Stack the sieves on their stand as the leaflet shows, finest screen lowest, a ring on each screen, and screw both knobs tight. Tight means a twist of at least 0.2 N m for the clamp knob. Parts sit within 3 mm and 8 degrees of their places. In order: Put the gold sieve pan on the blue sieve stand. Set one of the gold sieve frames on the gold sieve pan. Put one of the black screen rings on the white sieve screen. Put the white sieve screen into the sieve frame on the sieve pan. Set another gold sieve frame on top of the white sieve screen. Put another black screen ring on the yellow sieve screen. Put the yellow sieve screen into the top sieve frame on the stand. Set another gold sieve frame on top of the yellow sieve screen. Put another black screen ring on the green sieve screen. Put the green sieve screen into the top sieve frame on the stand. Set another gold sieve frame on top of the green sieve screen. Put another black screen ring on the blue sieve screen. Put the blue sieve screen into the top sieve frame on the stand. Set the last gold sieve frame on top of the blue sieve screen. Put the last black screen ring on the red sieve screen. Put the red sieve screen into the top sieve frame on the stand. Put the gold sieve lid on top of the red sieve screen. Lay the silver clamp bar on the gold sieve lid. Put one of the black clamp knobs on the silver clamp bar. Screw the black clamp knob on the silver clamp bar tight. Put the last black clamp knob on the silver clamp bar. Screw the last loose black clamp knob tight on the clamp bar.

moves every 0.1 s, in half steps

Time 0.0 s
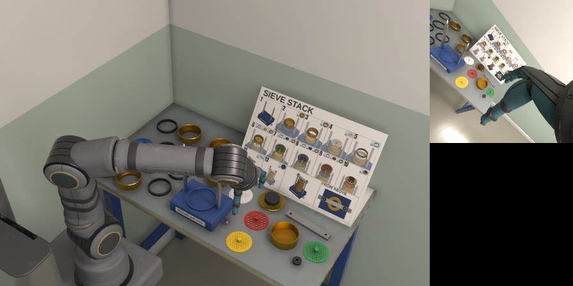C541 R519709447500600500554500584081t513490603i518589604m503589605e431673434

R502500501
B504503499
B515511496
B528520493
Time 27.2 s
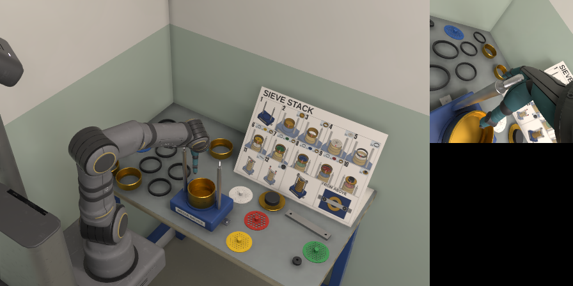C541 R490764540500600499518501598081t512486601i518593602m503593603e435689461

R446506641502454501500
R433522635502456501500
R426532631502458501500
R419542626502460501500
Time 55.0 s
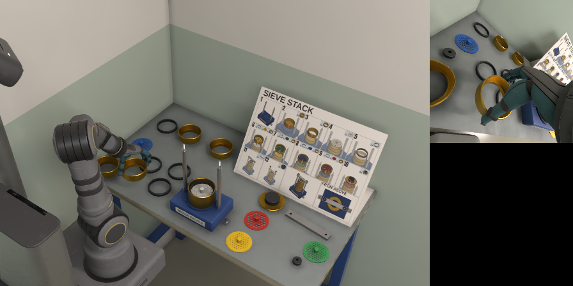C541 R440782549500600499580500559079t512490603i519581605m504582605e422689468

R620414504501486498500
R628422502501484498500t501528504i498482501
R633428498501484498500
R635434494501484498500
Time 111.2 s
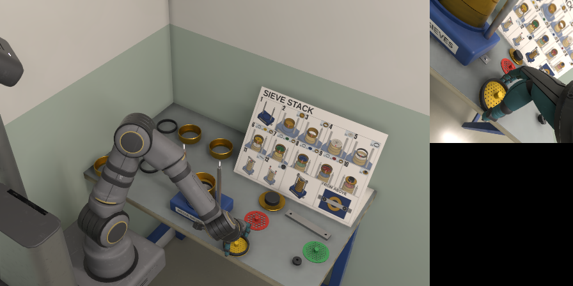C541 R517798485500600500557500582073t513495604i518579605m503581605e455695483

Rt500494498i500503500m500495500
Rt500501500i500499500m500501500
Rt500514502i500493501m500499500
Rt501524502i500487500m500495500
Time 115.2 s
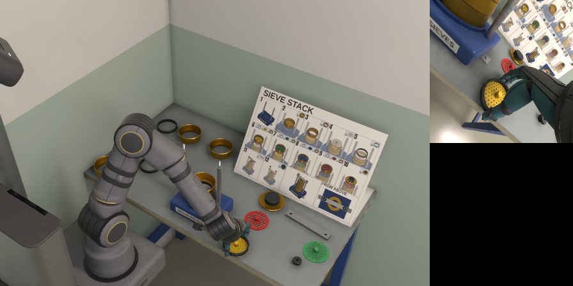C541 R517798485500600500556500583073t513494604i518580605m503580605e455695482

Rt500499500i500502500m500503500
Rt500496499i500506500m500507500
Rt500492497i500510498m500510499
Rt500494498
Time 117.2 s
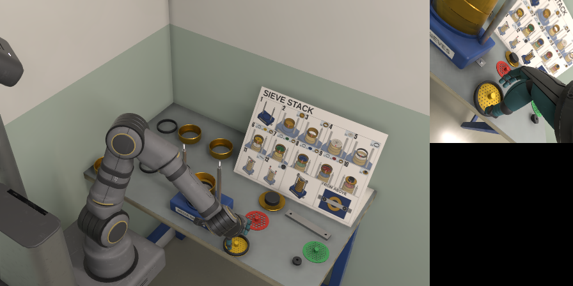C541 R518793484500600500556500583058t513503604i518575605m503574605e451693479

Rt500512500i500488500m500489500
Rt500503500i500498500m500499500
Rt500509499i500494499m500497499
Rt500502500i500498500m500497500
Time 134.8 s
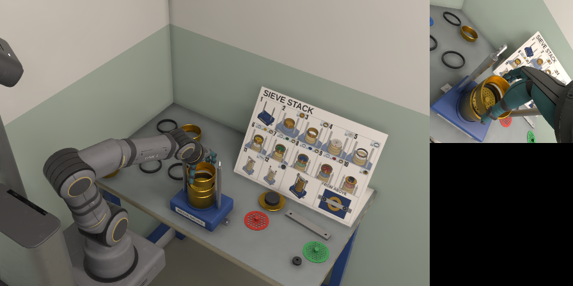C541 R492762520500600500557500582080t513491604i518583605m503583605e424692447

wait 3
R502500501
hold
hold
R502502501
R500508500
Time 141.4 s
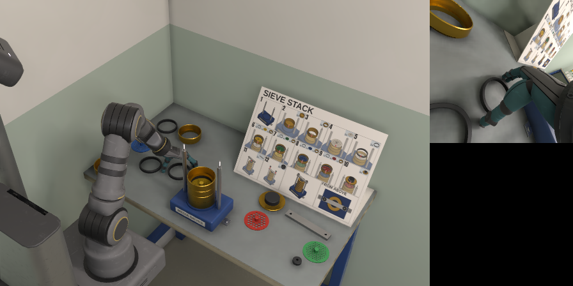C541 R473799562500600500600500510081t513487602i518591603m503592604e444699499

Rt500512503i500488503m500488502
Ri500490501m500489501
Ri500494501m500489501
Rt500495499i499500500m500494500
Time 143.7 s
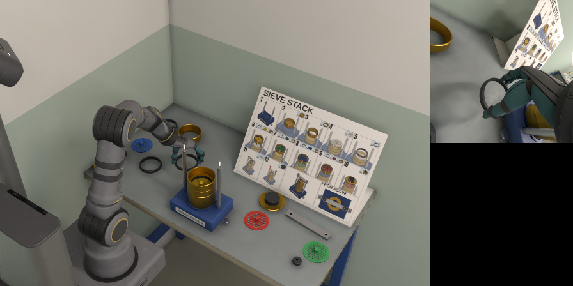C541 R481783557500600500599500511069t513498605i518579606m504580605e442694489

R612420437500494500500
R619430430500494500500
R622438425500494500500
R623446419500492500500
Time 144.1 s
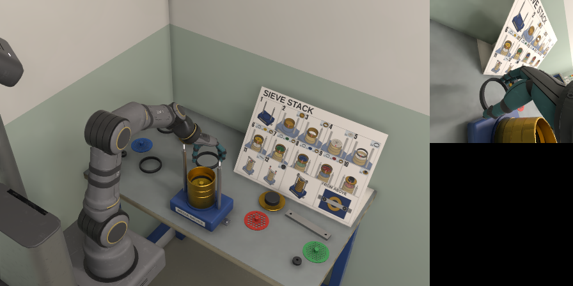C541 R499772547500600500599500514069t513498605i518579606m504580605e440691479

R624452414501492498500
R624460410499492497500
R622468406499492497500
R622478402498490499500
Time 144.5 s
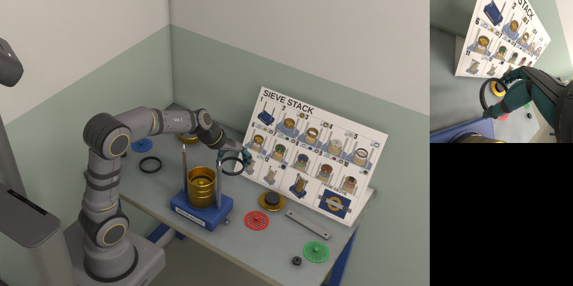C541 R515767535500600500598500518069t513498605i518579606m504580605e440690475

R620488398500490500500
R619500395500490500500
R616510393501490498500
R612520391499490497500
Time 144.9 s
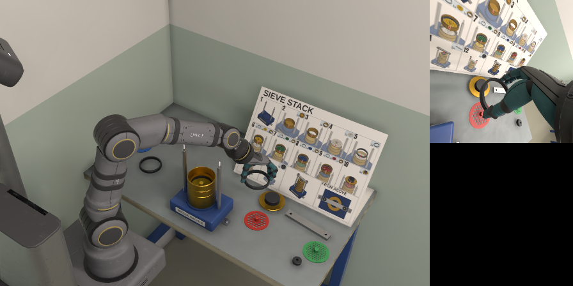C541 R535767518499600500597500524069t513498605i518579606m504580605e445691474

R610526391499490497500
R610534391498492499500
R610540394498492499500
R608548398500490500500t502521501m500491500
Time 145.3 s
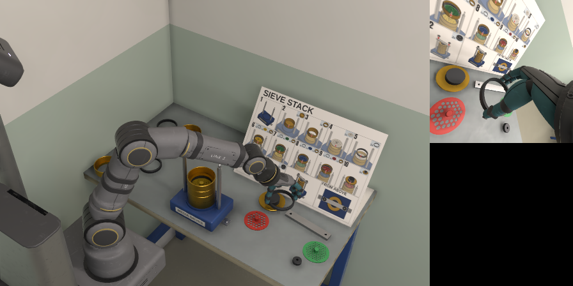C541 R552772502500600500596500528069t513498605i518579606m504580605e456694473

R607556399501490498500
R605564403501490498500
R601570409
R586574422499494497500
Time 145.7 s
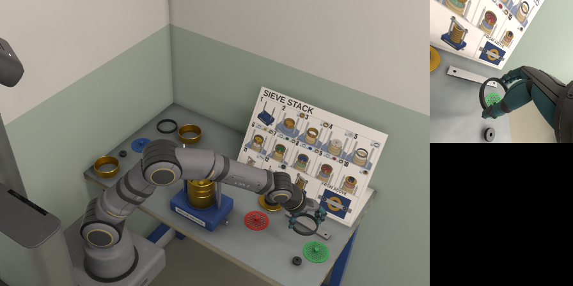C541 R568781487500600500594500533069t514498605i518579606m503580605e471702467

R569574437
R548564457499496497500
R530550474
R516534486500498500500t499521500i498485500
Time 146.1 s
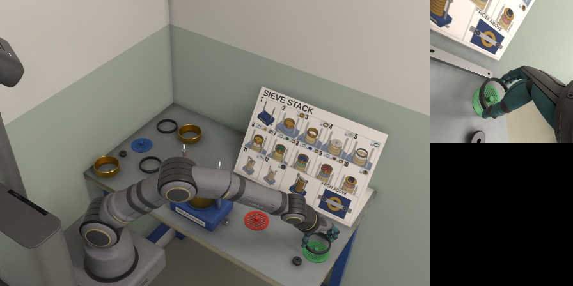C541 R575791481500600500594500535069t514498605i518579606m503580605e480711462

R509520494
hold
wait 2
R499500502
hold
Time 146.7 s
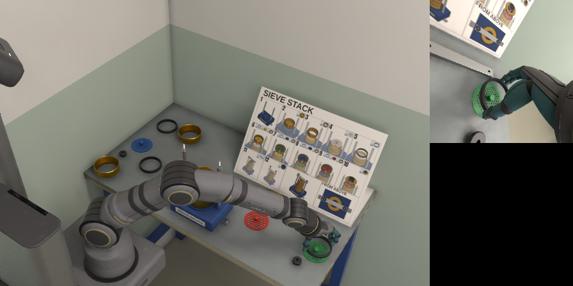C541 R576793480500600500594500535069t513497605i517578606m503579605e482713461

hold
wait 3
R496508502
R493516503
R493526503t499522501i500486501m502492500
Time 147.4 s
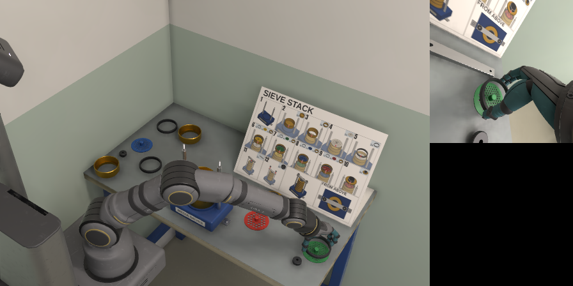C541 R576794480500600500594500535069t513497605i517578606m503579605e482713461

R494528501
R496526502
R499518502
hold
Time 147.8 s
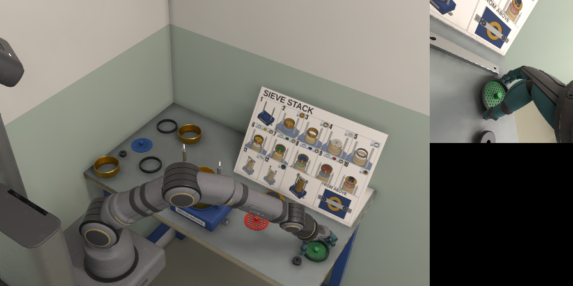C541 R575798480500600500594500535069t512497605i518578606m504579606e482714461

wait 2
R498500499
Rt501517502i499489501m500494500
Rt500506501i500496500m500498500
Rt500499500i500501500m500501500
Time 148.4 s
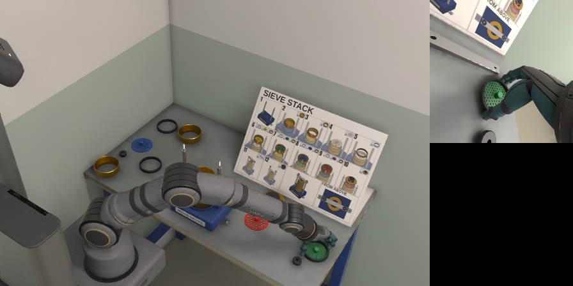C541 R575798480500600500594500535071t512496605i518579606m504580606e482714461

Rt500499500i500502500
R500500500t500498500i500502500m500502500
Rt500498500i500502500m500502500
Rt500495499i500505499m500507500
Rt501494498i500508498m500510499
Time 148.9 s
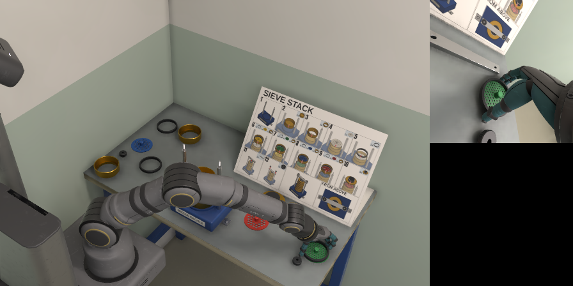C541 R575798480500600500594500535078t512492604i518583606m504583606e482714461

Ri500508498
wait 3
Ri499500500
hold
R500498500
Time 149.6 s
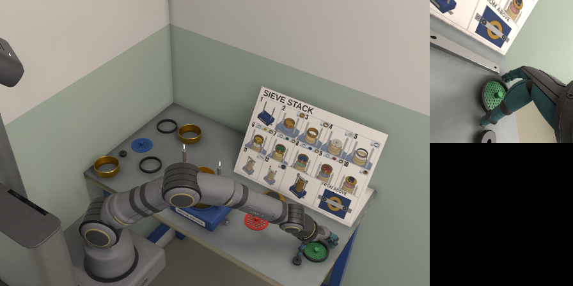C541 R575798480500600500594500535081t512487602i518591604m504592605e483714461

R500488500
R500476500
R501470498
R502468497
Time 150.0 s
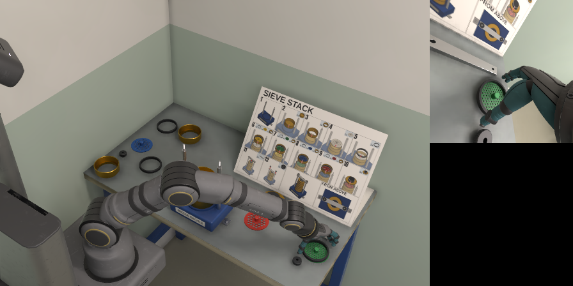C541 R575795480500600500594500535081t513487602i518591604m504592605e482713461

hold
hold
R500494500
Rt500503501i500496501m500497500
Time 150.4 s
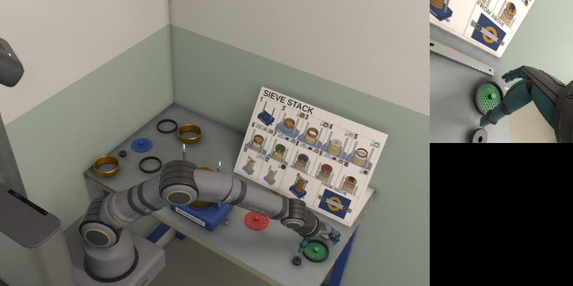C541 R575793480500600500594500535081t512487602i517591604m504592605e481712461

Rt500509502i500490502m500491501
Rt500512502i500488501m500488500
Ri500490500m500489500
Rt500510500i500489500m500488500
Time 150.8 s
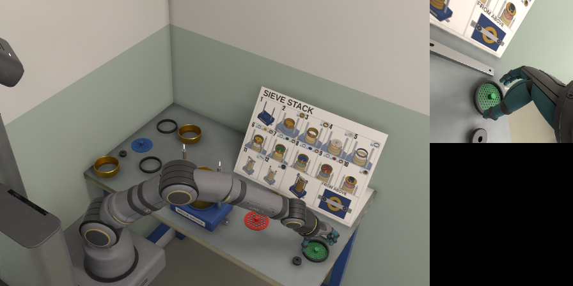C541 R575793480500600500594500535067t513499604i517577605m504579605e481712461

Rt500512500i500487500m500487500
Rt500512500i500487500m500488500
Rt500512500i500495500m500490500
Rt500504500i500496500m500495500
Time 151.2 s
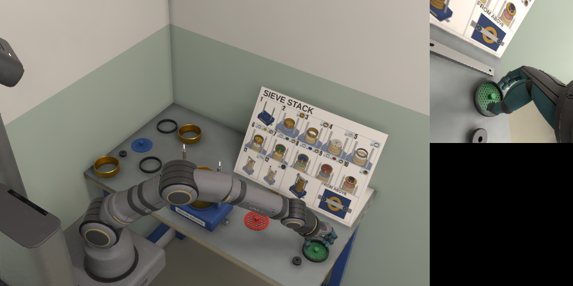C541 R575793480500600500594500535040t513512604i517565605m504565605e481712461

Rt500503500m500497500
Rt500499500i501500500m499500500
Rt500505500i500497500m500498500
Rt500502500i500499500m500499500
Rt500505500i500497500
Rt500501500i500501500
Ri500501500
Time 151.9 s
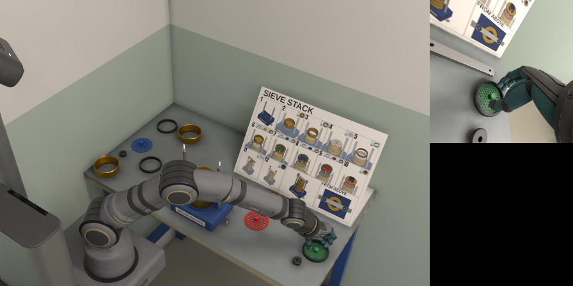C541 R575793480500600500594500535033t513517604i518562605m504563605e481712461

Ri500501500
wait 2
R502510501
R502520501
R502526501
R500524500
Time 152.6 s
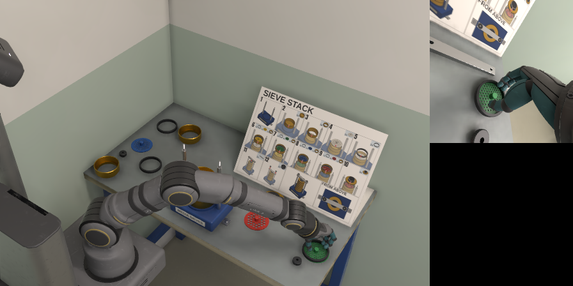C541 R575795480500600500594500535034t513516604i518563605m504563605e482713461

R500518500
hold
hold
Rt500503500i500497500m500498500
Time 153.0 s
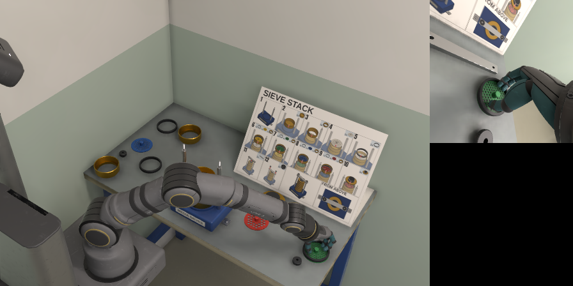C541 R575797480500600500594500535034t513516604i518563605m504563605e482714460

Rt500505500i500495500m500496500
Ri500495500
Rt500505500i500495500m500496500
Rt500504500i500495500m500496500
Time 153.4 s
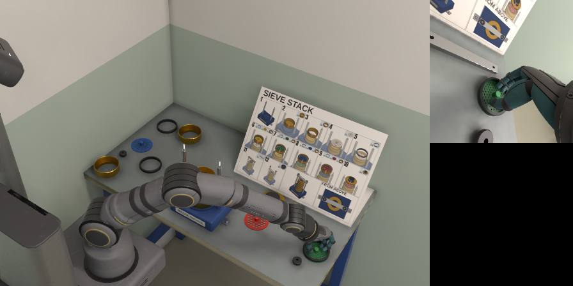C541 R575797480500600500594500535024t513521605i518557605m504559605e483714460

Rt500504500i500495500m500496500
Rt500504500i500495500m500496500
Rt500504500i500495500m500496500
Rt500504500i500495500m500496500
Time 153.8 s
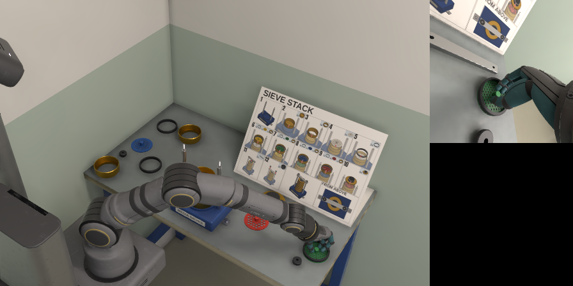C541 R575797480500600500594500535014t513526605i518551605m504554605e483714460

Rt500504500i500495500m500496500
Rt500505500i500494500m500496500
Rt499500500i500499500m500496501
Ri500500499m500496500
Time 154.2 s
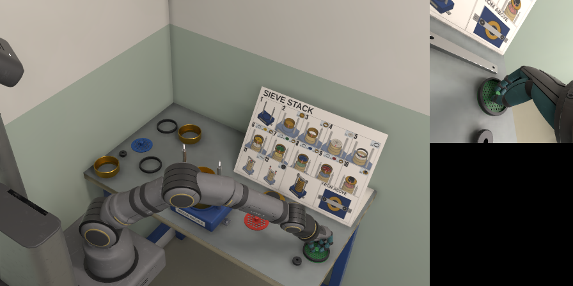C541 R575797480500600500594500535009t513528605i518548606m504550605e482714460

Rm500495500
Rt500500499m500494499
Rt501505498i500497499m500499499
Rt501510498i500494499
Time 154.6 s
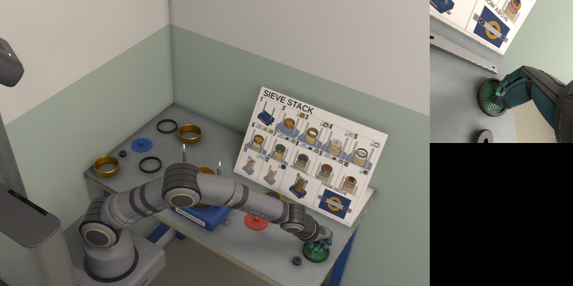C541 R575797480500600500594500535008t513526605i518548605m504545606e483714460

Rt501514496i499492498m500499498
Rt500510497i499494498
hold
R499498502m500497499
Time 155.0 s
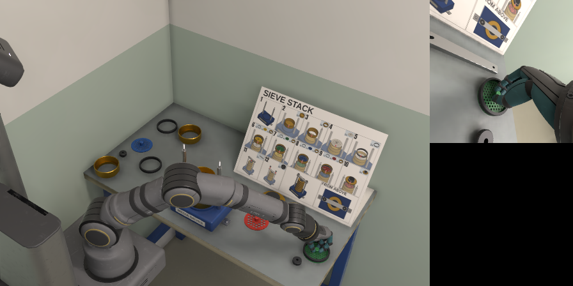C541 R575797480500600500594500535006t512529604i517548605m504547605e483714460

R499494502t501509498
R500490500
R500486500
R500476500
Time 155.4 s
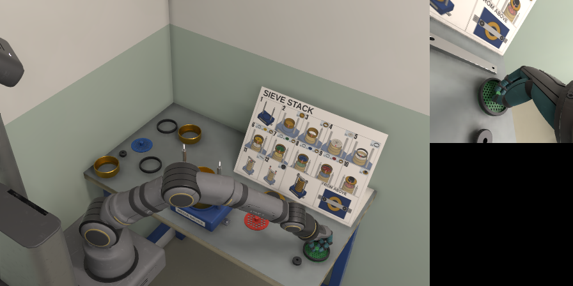C541 R575796480500600500594500535006t512529605i517548605m503547605e482714460

R498466503
R488448511500496500500
R472434523500494500500
R449420541500488500500
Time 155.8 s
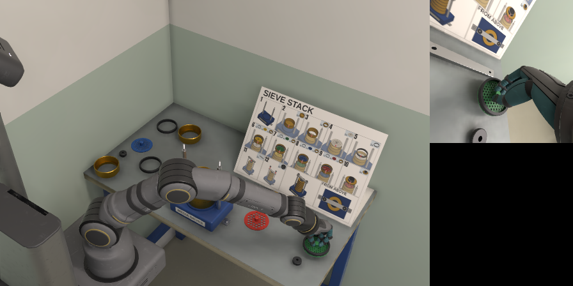C541 R574790481500600500593500536006t512529605i517548605m503547605e479711461

R425414560500484500500
R409416575500480500500
R399422583500478500500t501510497i500493498
R392430586499476502500t501511496i500492497m500496498
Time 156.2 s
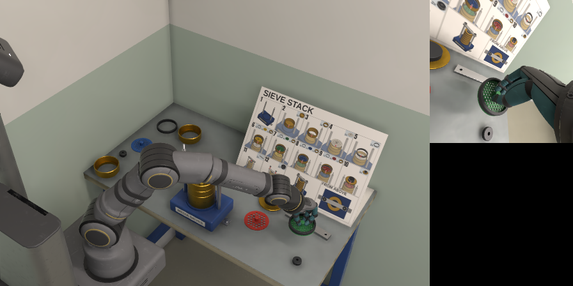C541 R562777490501600500590499544006t512529605i518548605m503547605e468700463

R389436589499474502500t501512496i500491496
R385440591501474503500
R385442591501474503500i499492497
R385446591501474503500
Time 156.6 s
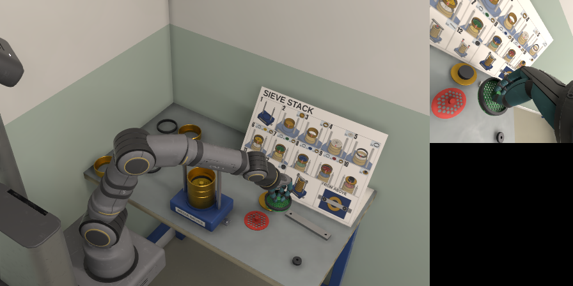C541 R545768504501600500583499556005t512529604i519547605m503547605e454693466

R382448592499474502500
R380452588500474500500
R376454586500472500500
R374458577502472501500
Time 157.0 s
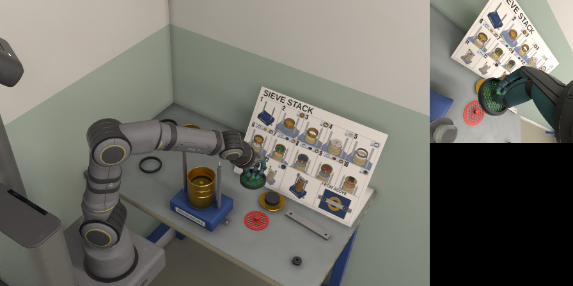C541 R527760517501600500575499566005t512529604i518547605m503547605e440689470

R373460568501472503500
R370468547501472503500e390502510
R369474522499474502500
R381490495499476502500
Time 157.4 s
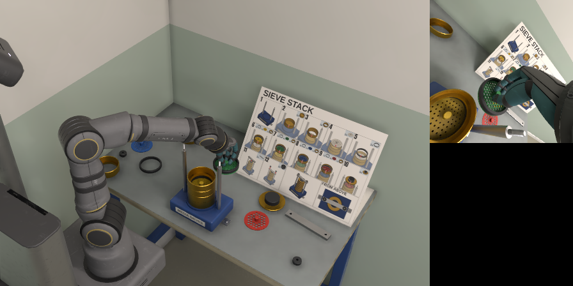C541 R507755525501600500565499576005t512529604i518547605m503547605e424689471

R399506473499480502500
R427516466501486503500
R452522471501490503500
R474520481
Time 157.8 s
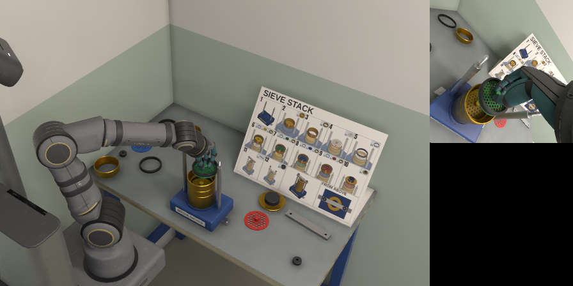C541 R494756521501600500558500582005t512529604i518547605m503547605e410692469

Rt501508498i499494498m501497499
R498508496
hold
hold
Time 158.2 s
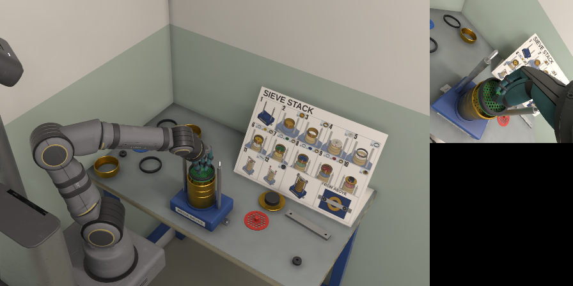C541 R492758520500600500557500582006t512529605i518547605m504547605e409692469

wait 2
R500500500
R498504499
R498508499
R498512499
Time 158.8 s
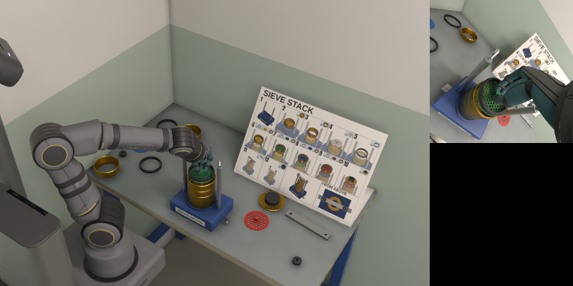C541 R492758520500600500557500582006t512529605i518547605m504547605e409692469

R501514498
R501516498
R503516499
R502516501
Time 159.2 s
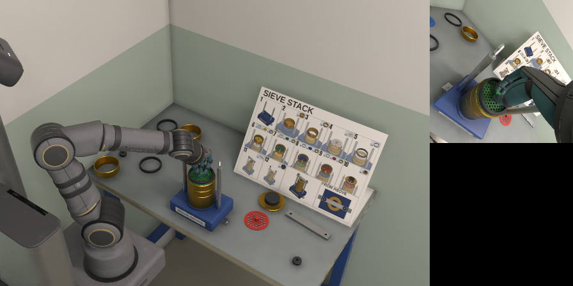C541 R492761520500600500557500582006t512529605i518547605m504547605e410692468

R502516501
R502516501
R502516501
R502516501
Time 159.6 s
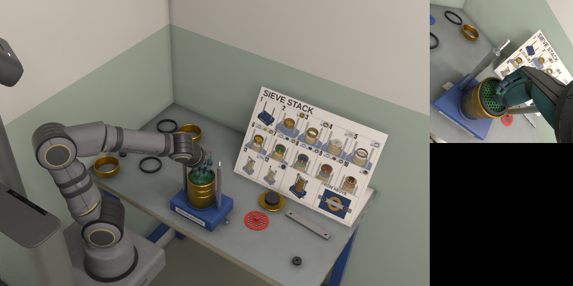C541 R492763520500600500557500582006t512529605i518547605m504547605e411692468

R502516501
R502516501t502508497i499493497
R502514501
hold
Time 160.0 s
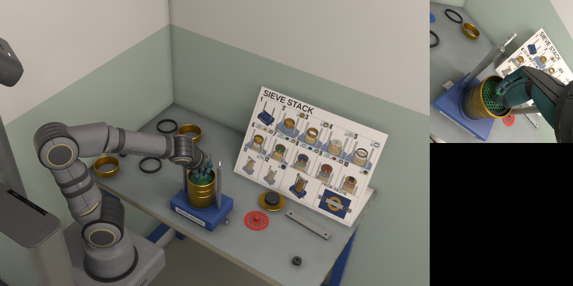C541 R492765520500600500557500582006t512529604i518547605m504547605e412691468

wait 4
Rt501506499i500496499m500499500
Rt500502500i500499500
Rt500499500i500501500m500501500
Rt500499500i500501500m500501500
Rt500498500i500502500m500502500
Rt500497500i500503500m500503500
Rt500494500i500507500m500509500
